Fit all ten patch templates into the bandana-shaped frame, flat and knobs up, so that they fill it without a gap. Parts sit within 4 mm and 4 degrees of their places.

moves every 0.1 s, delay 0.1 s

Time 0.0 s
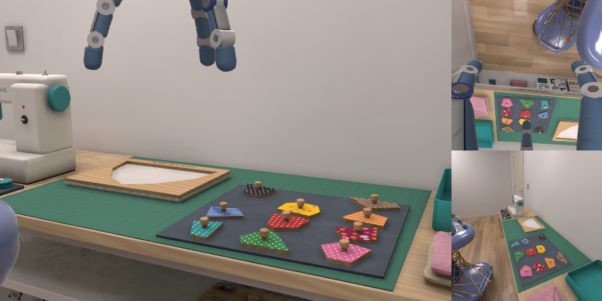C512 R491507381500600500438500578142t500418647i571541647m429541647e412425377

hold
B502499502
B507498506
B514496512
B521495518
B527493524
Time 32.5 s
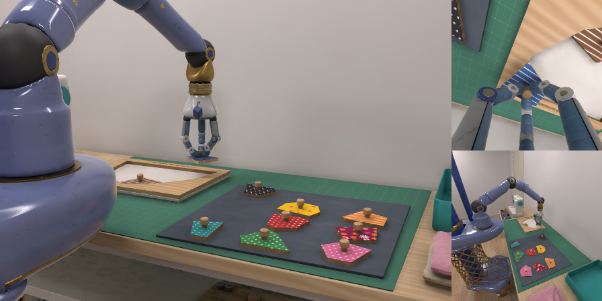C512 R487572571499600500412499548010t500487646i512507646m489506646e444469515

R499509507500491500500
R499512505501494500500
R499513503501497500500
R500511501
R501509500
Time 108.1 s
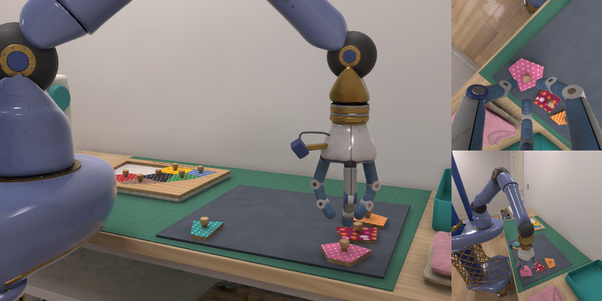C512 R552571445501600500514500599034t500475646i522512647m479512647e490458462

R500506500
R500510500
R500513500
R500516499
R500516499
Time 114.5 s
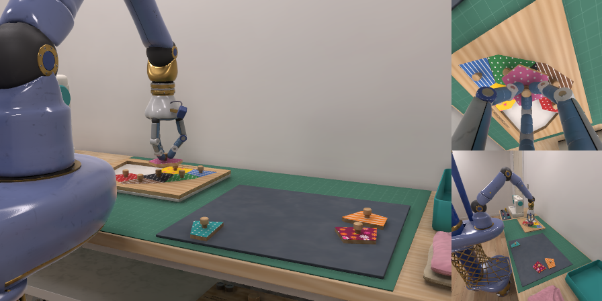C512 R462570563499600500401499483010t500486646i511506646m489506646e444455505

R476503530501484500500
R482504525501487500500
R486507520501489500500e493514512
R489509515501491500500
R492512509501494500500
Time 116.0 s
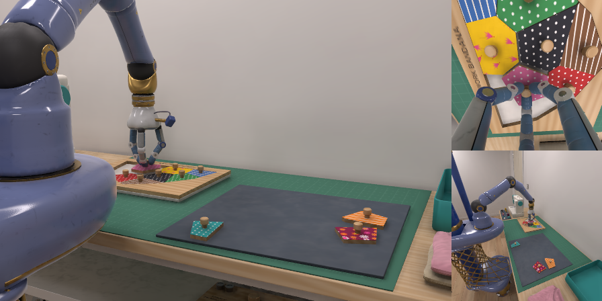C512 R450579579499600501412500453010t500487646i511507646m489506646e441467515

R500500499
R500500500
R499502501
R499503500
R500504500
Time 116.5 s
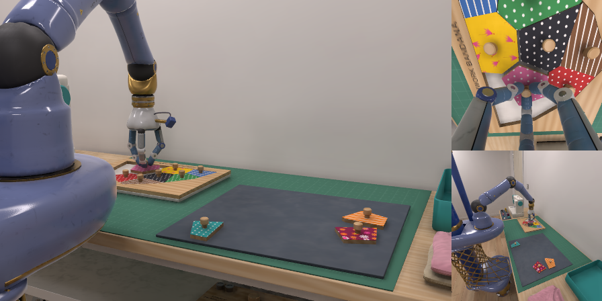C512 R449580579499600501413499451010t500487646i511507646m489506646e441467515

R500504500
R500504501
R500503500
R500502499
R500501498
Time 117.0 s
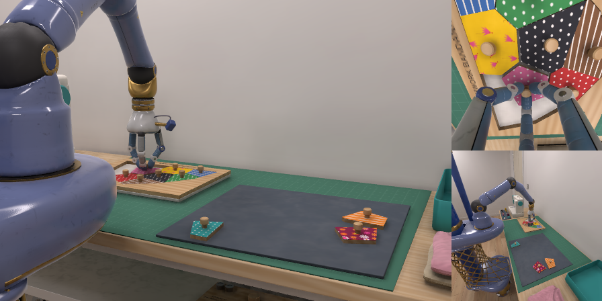C512 R449582579499600501413499451010t500487646i511507646m489506646e441469516

R499500497
Ri481489488m520490488
R501499499
hold
hold
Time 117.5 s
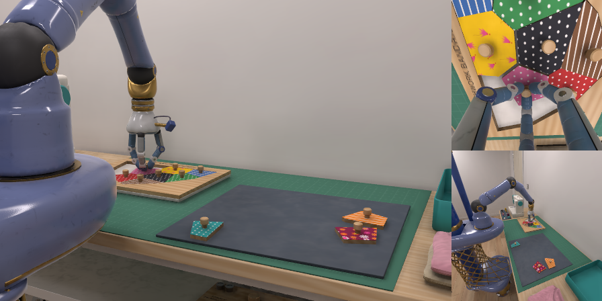C512 R449582578499600501413499451010t500487646i511506646m489507646e441468515

hold
R501500499
R502500499
R502500499
R501500499t500512494i484491490m517491490
Rt500510495i487493492m514493492
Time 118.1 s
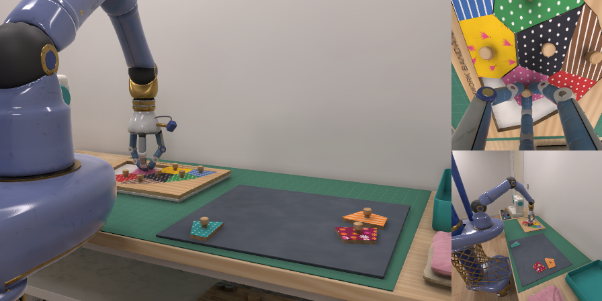C512 R450582578499600501413499451010t500487646i511506646m489507646e442468515

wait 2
Rt500505498i493496497m507496497
Rt500501500i499500500m501500500
Rt500499500i501500500m499500500
Rt500498500i501501500m499501500
Rt500498499i502501499m499501499
Rt500497499m498501499
Rt500491500i508505500m491505500
hold
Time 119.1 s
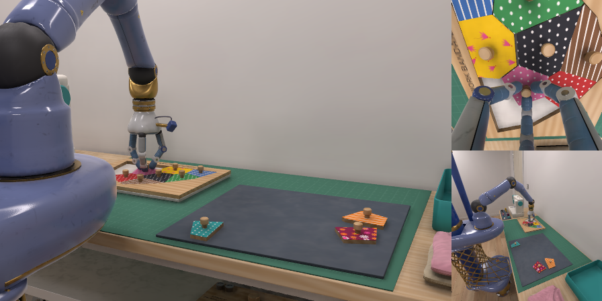C512 R450582578499600501413499451019t500481645i514508646m485509646e442468515

Rt500494501i507504501
hold
Rm499500500
hold
R500499499
R500497499
R500493500
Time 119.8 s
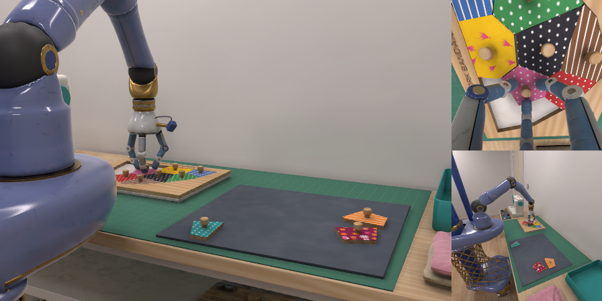C512 R450582578499600501413499451034t500475646i521512647m478512647e442467515

R501488501
R500485501
R499483500
R499485500
R500488500
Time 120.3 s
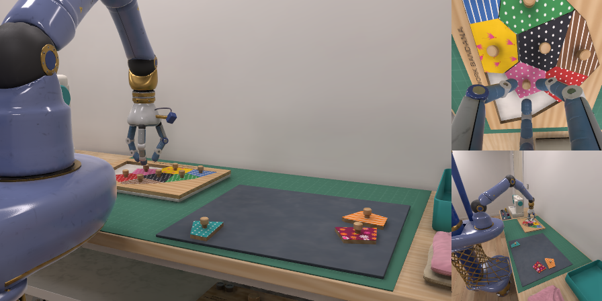C512 R450575578499600501413499451034t500475646i521512647m478512647e441463512

R500492500
hold
hold
hold
R505499496499501500500
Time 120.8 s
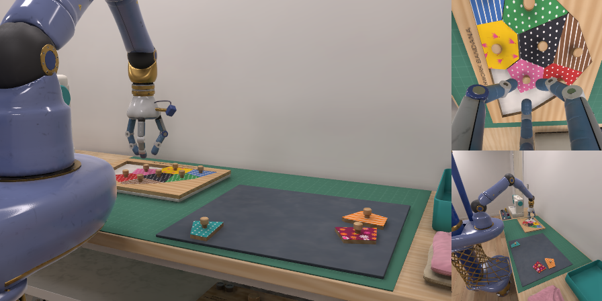C512 R450572578499600501413499451034t500475646i521512647m478512647e441462512

R512498491499503500500
R520497484500504500500
R527497479500505500500
R534497475500506500500
R539496472500508500500e514488485
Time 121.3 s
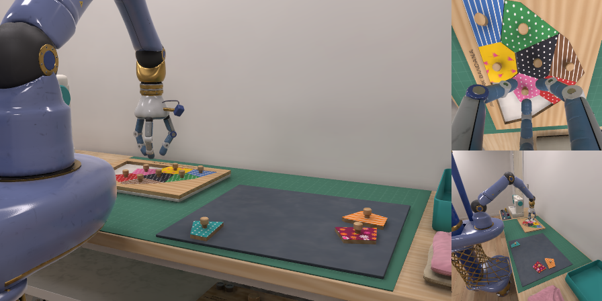C512 R460571570499600501410499457034t500475646i521512647m478512647e447458507

R541494470500508500500
R540494469499508500500
R541497470499508500500
R541499470499508500500
R540499470499508500500
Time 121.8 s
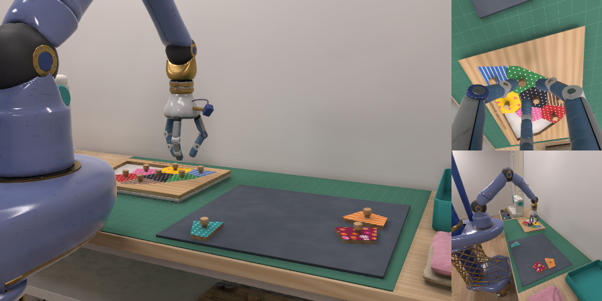C512 R481569554499600501404499471034t500475646i521512647m478512647e456453498

R541498469499508499500
R541498471500508499500
R540498472500508500500e515499489
R539498471500508500500
R538499470499508500500
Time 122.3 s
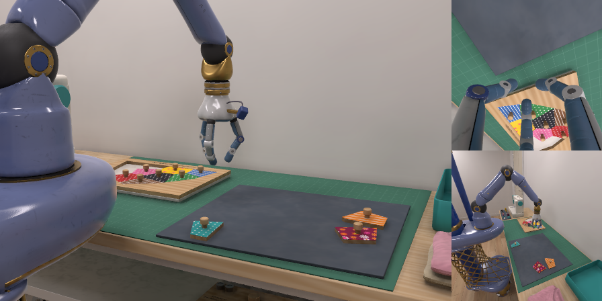C512 R503568538499600501401499486034t500475646i521512647m478512647e465451490

R539498468499508500500
R541498468500508499500
R542498471500508499500
R540499474500508500500
R540500473500508500500
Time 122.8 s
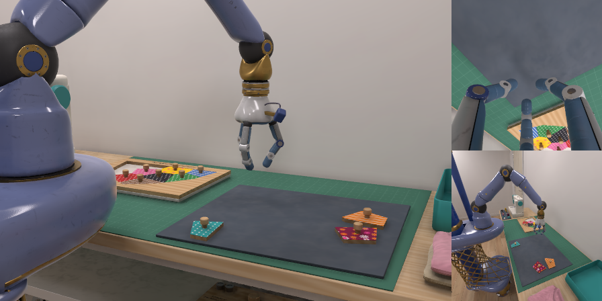C512 R524568522499600500400499501034t500475646i521512647m478512647e475454483

R541500469500508499500
R541500470500508499500
R541502471500508499500e519515492
R541504471500508499500
R540505471500508499500
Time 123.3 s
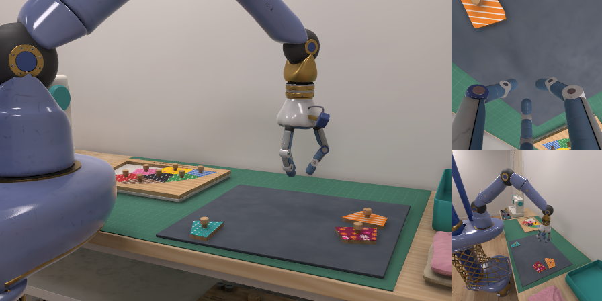C512 R546568506499600500401499516034t500475646i521512647m478512647e486461477

R540503470499508499500
R539502471500507500500
R534502475500506499500
R529502479500506499500
R523502485500505499500
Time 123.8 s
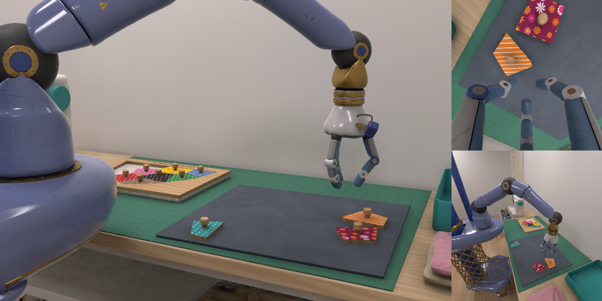C512 R566570490500600500404500529034t500475646i521512647m478512647e497472470

R518502488500504499500
R512502492
R507501495500501499500
R504501498
hold
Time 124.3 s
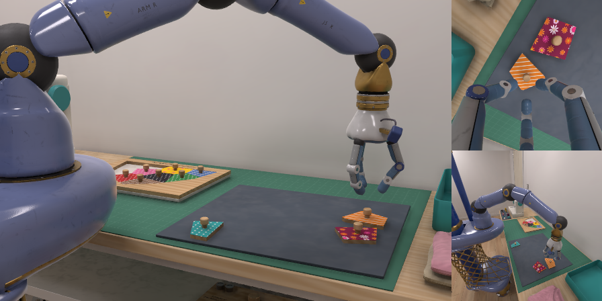C512 R574571485500600500406500534034t500475646i521512647m478512647e500477468

R500500500
hold
hold
R499502500
R499505500
R499509500
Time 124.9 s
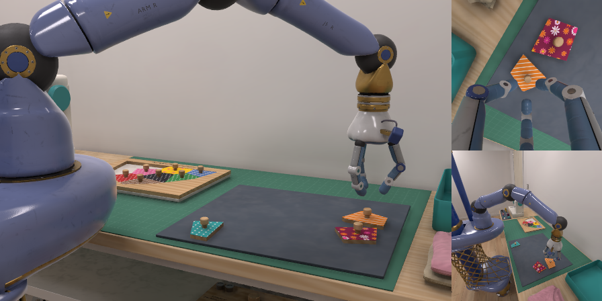C512 R574573485501600500406501534034t500475646i521512647m478512647e500478468

R498513500
R498517500
R499518500
R500515499
R500512499
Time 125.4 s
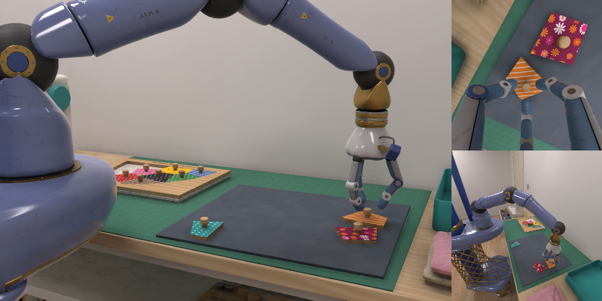C512 R573580485500600500406501534034t500475646i521512647m478512647e502482468

R500508500
R500505501
R500503500
R500501500
hold
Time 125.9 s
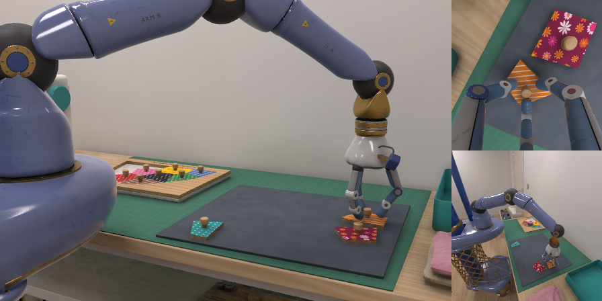C512 R573583485501600500406501534034t500475646i521512647m478512647e502483468

hold
Rt500505500i495497500m505498500
hold
Rt500505500m505497500
Rt500505500i495497500m505497500
Rt500505500i495497500m505497500
Rt500505500i495497500m505497500
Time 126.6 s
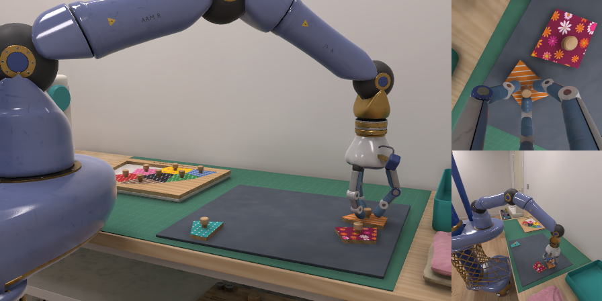C512 R573583485501600500406501534021t500482647i515509647m484509647e502483468

Rt500505500i495497499m505497499
Rt500505500i495497499m505497499
Rt500502499i496497498m504498498
Rt500508495i489493493m512493493
Rt500514492i482489488m519489488
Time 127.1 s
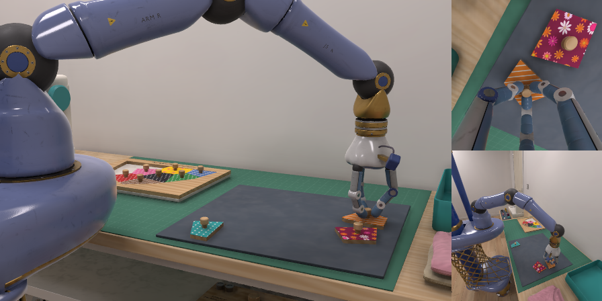C512 R573583485501600500406501534013t500485647i512507647m487507647e502483468

Rt500516491i480489486m520488486
Rm520489487
hold
hold
hold
R500493500
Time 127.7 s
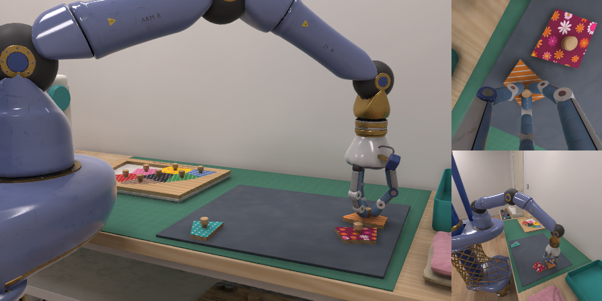C512 R573583485501600500406501534010t500486646i511506646m488506646e502483468

R498486501500501500500
R492479505500502500500
R484475511500503500500
R474479519500505501500e481471515
R465486525500507501500
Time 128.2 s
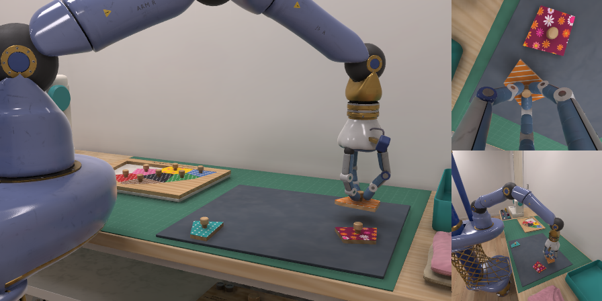C512 R567573490501600500408501538010t500487646i511506646m488506646e497472472

R460492527499508500500
R458494526499507500500
R458494527500506501500
R459495527500506501500
R459497527500506501500
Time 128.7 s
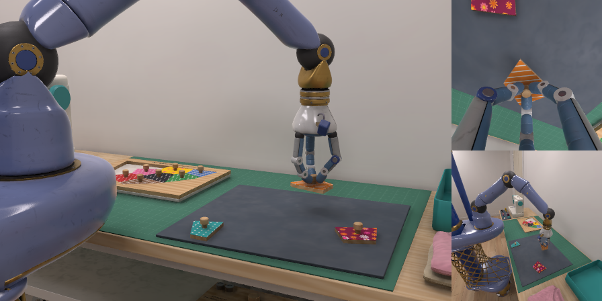C512 R545570505501600500413501550010t500487646i511506646m488506646e483459480

R458498527500506501500
R458498527500506501500
R457498528500506501500
R458499528500506500500e473492516
R458499528500506500500
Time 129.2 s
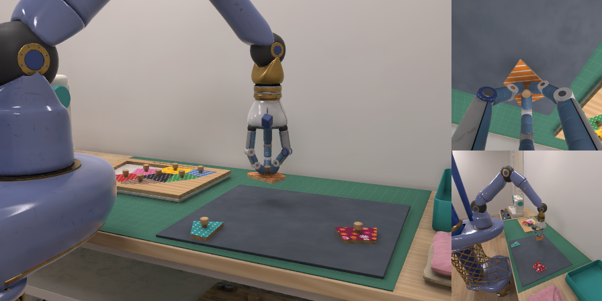C512 R522569520501600500420501560010t500487646i511506646m488506646e470452488

R458499528500506501500
R459499527500506501500
R458501527500506501500
R458502527500506500500
R458502528500506500500
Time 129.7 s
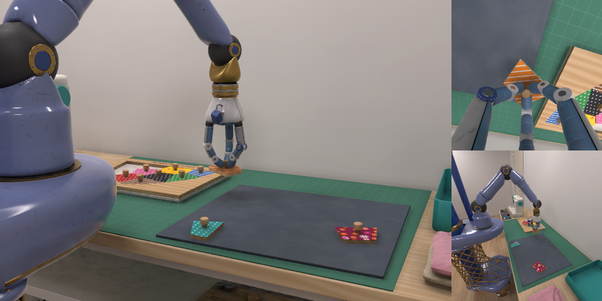C512 R500570535501600500427501568010t500487646i511506646m488506646e456450495

R458502530500506501500e474503515
R459501530500505501500
R460499529500505500500
R460499526500506500500
R459500526500506501500
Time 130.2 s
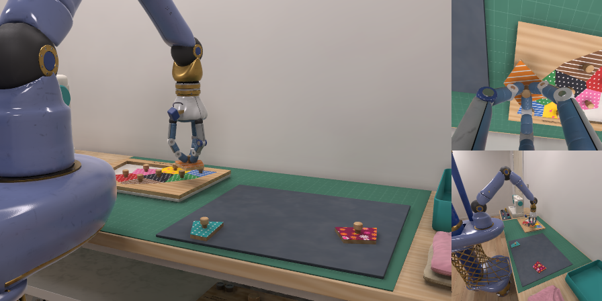C512 R478570551501600499435501576010t500487646i511506646m488506646e443452502

R459500527500506501500
R460501528501506500500
R459501529501506500500i481490488
R458501529500506500500e473512513
R458502528500506500500
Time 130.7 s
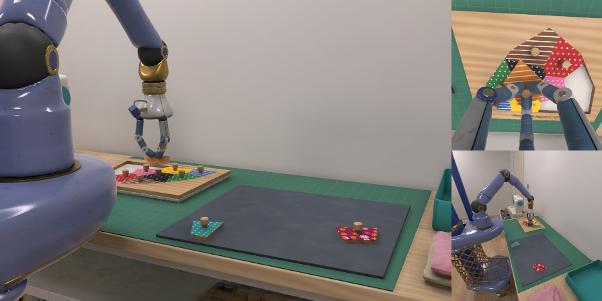C512 R453570568500600499445501584010t500487646i511506646m488506646e430456509

R457503528501507500500
R463504524501507500500
R468504521500506500500
R474505518500504501500
R480508515501504501500
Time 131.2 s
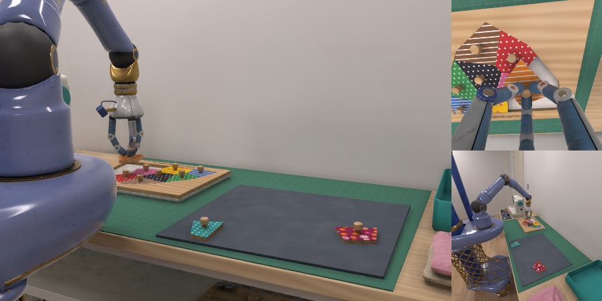C512 R437573579500600499454501589010t500487646i511506646m488506646e420464514

R488511509
R495513504
R498511501
R500508499500500500500
R501505499
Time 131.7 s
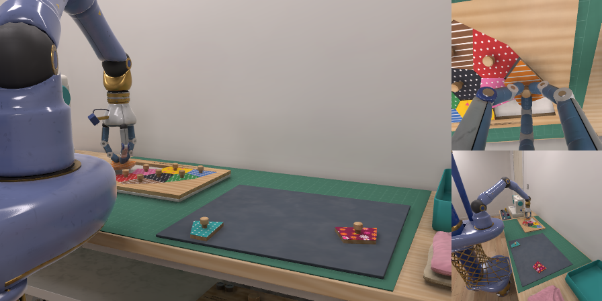C512 R433578581500600499456501590010t500487646i511506646m488506646e419469517

R501503500
hold
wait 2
R501500500
R501501500
R501501500
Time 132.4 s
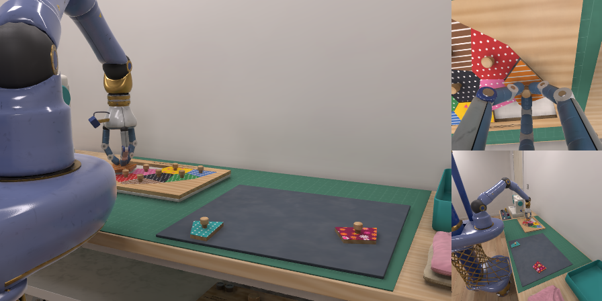C512 R434580581500600499456500590010t500487646i511506646m488506646e419469517

R501501501
hold
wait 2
R501501499
R501502499
R500503499
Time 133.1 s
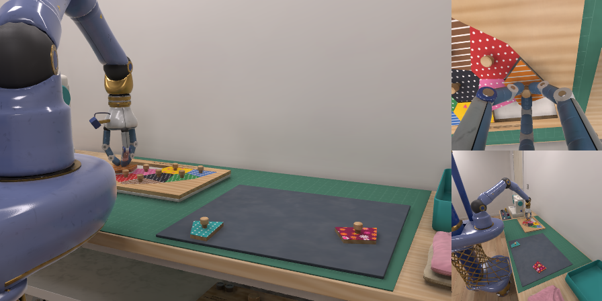C512 R434580582500600499456500590010t500487646i511506646m488506646e419470518

hold
R500501500m519488488
hold
R500500500
hold
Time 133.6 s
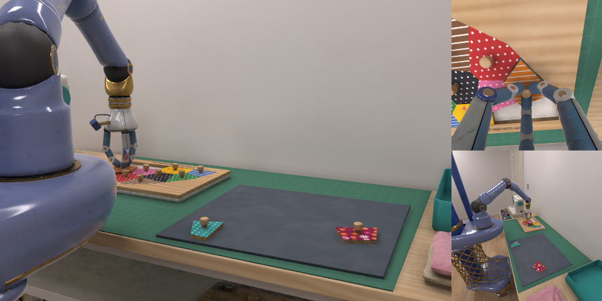C512 R434581582500600499456500590010t500487646i510506646m488506646e419470518

hold
R500501500
R500503500
R500503499
R499502499
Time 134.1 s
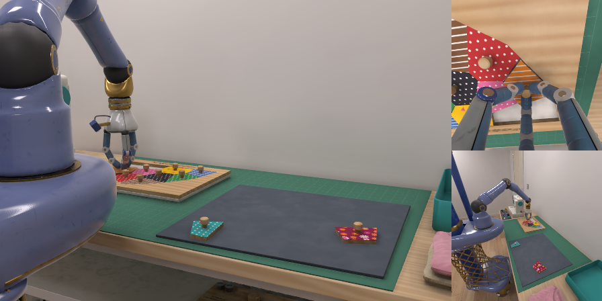C512 R434582581500600499456501590010t500487646i510506646m488506646e419471518

R499500499
R499500499
R499499499
hold
hold
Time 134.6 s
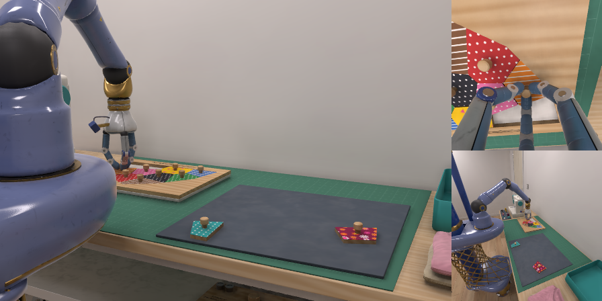C512 R433582581500600499456500590010t500487646i510506646m488506646e419471518

hold
Rt500508496i490495495m510494494
Rt500501500i499500500m501500500
Rt500499500i501500500m499500500
R500500500t500498500i501501500m499501500
Rt500498499i501501499m499501499
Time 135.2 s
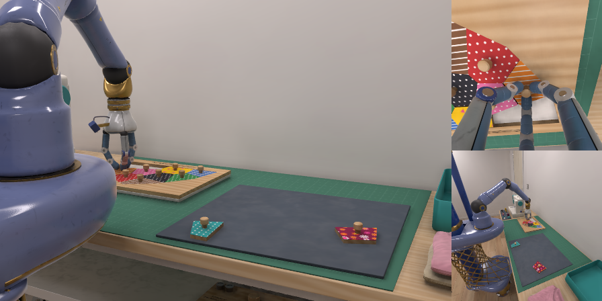C512 R433582581500600499456500590015t500484646i513507646m486508646e419471518

Rt500498499i502501499m498501499
Rt500491500i509505500m492505500
hold
hold
hold
hold
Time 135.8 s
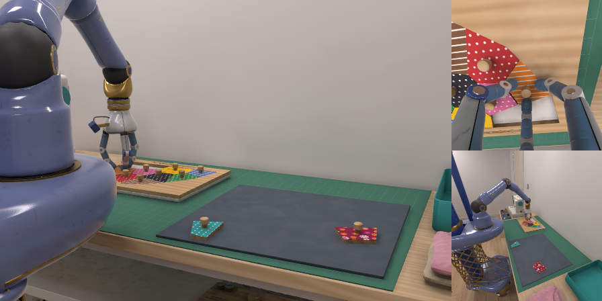C512 R433582581500600499456500590034t500475646i521512647m478512647e419471518

hold
R500499500
R500497500
R500493500
R500488499
R500485498
R500483499
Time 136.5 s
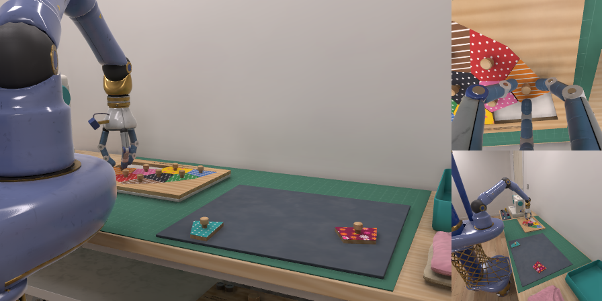C512 R433578581500600500456500590034t500475646i521512647m478512647e419468516

R500485500
R500488501
R500492501
hold
hold
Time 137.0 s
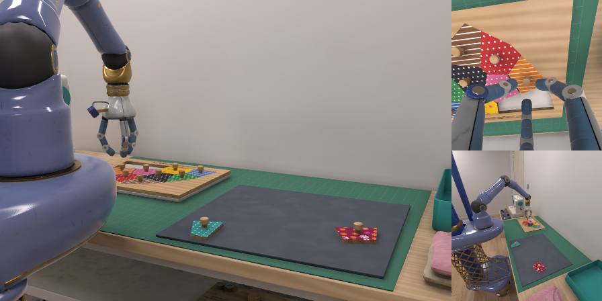C512 R433572581500600500456500590034t500475646i521512647m478512647e419465515

hold
R503499493500502500500
R507498486500505500500e496490493
R512496478500509500500
R516496471500512499500
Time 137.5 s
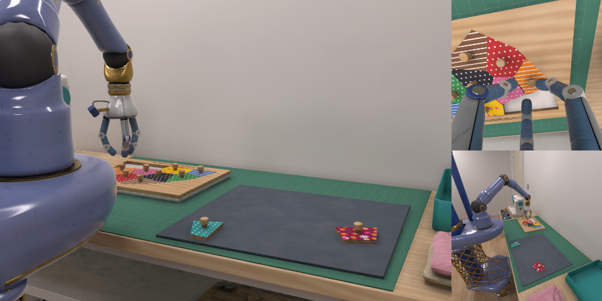C512 R436572576500600500463500593034t500475646i521512647m478512647e418461512

R521495463500515499500
R523494458500517500500
R526493457499518500500
R528492456499518500500
R527493456499518500500
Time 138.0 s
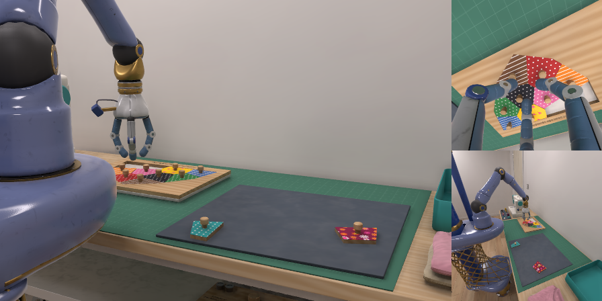C512 R449569554500600500493500600034t500475646i521512647m478512647e422449502

R526495455499519500500
R525497456499519500500
R524497458499519500500
R524498457499518500500
R524499456499518500500e508491487
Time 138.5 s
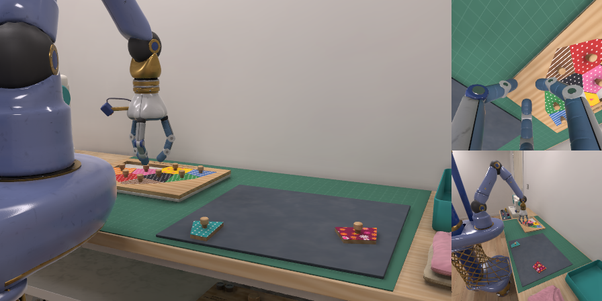C512 R462567530500600500527500596034t500475646i521512647m478512647e428440492

R526501457499518499500
R526502457499519499500
R526503457500519500500
R525503458500518500500
R525503457499518500500
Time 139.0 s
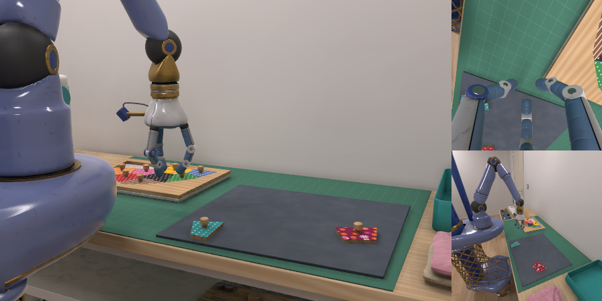C512 R475568507500600501559499581034t500475646i521512647m478512647e436437485

R526503456499518500500
R526504456499518499500
R527504456499518499500
R523504461500516500500
R518505468500514500500
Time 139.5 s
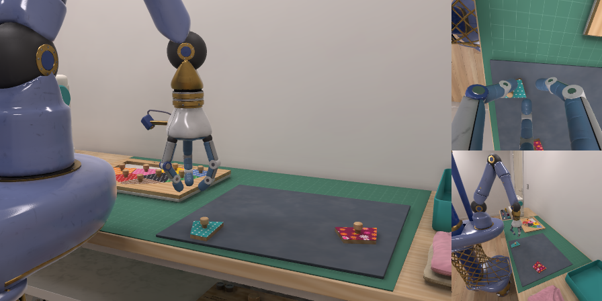C512 R489570483500600500582500558034t500475646i521512647m478512647e448436480

R514504475499511499500
R512502481499508499500e509504501
R508502487500505500500
R505502492500503500500
R502501496
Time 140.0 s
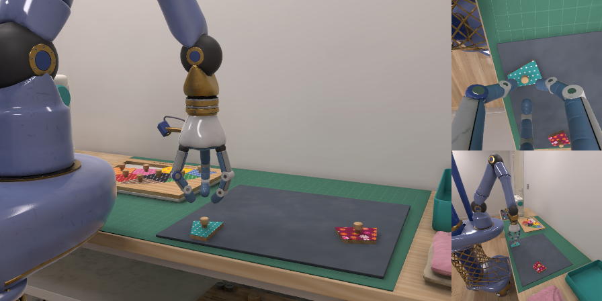C512 R494572474500600500589500546034t500475646i521512647m478512647e454438479

hold
R500500500
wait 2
R500502500
R500506500
R499510500
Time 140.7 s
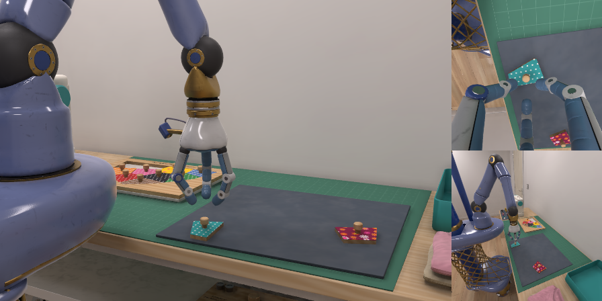C512 R494573473501600500589499546034t500475646i521512647m478512647e455438479

R499513499
R499515499
R500516499
R500515500
R500512500
